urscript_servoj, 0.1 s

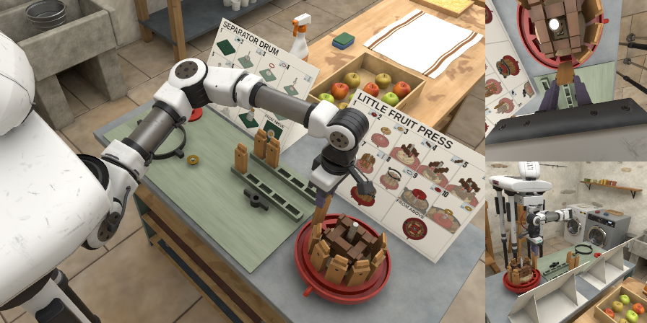R joints -18 104 83 98 75 95 8, 671 -271 208, 0 1 -100, -100 -1 0, 29. Torso joints 682. Base. Camera 157 -489 931, 48 45 -75, 70 -71 2
servoj([-0.3189, 1.8190, 1.4563, 1.7087, 1.3106, 1.6565, 0.1424])
rq_move(188)
set_torso([0.682])
set_base([0.000, 0.000, 0.0000])

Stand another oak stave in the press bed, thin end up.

servoj([-0.2969, 1.7975, 1.4750, 1.7072, 1.3334, 1.6343, 0.1708])
rq_move(255)
set_base([0.000, 0.000, 0.0002])
